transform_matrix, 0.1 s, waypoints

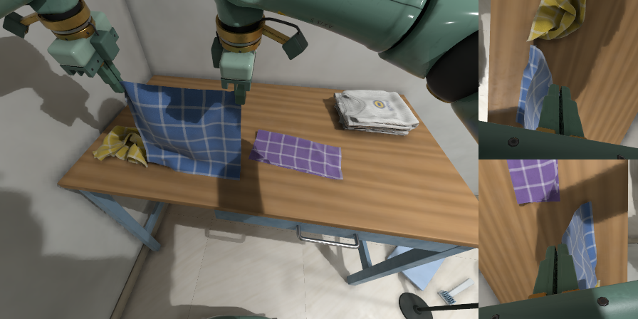R 540 -3 1057, 26 -1 -97, -96 15 -25, 2. L 580 267 1060, 26 -1 -97, 95 -15 26, 2. Base. Head 0 50. Camera 179 0 1284, 64 0 -77, 0 -100 0
right matrix: -0.144 -0.956 0.256 0.540 -0.989 0.146 -0.009 -0.003 -0.029 -0.254 -0.967 1.057; gripper: 0.002
left matrix: 0.147 0.955 0.258 0.580 0.989 -0.150 -0.007 0.267 0.032 0.256 -0.966 1.060; gripper: 0.002
base: 0.000 0.000 0.000
head: -0.001 0.874

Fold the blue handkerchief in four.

right matrix: -0.151 -0.966 0.210 0.549 -0.988 0.151 -0.015 -0.005 -0.017 -0.210 -0.978 1.051; gripper: 0.000
left matrix: 0.146 0.967 0.207 0.589 0.989 -0.149 -0.001 0.265 0.030 0.205 -0.978 1.055; gripper: 0.000
head: 0.002 0.872
